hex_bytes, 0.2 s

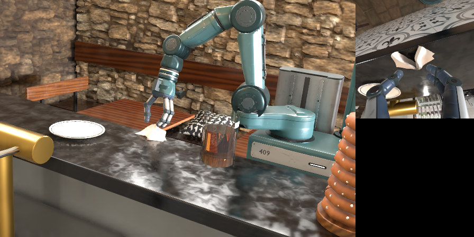R -37 385 1254, -22 93 -28, 73 -4 -68, 44, tips 0 -30 122, 10 29 123, -10 28 123. Camera 435, 2 28 96, 100 -9 0

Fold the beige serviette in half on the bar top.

8657EB87C8007EA80C96E800800800800800800800800800
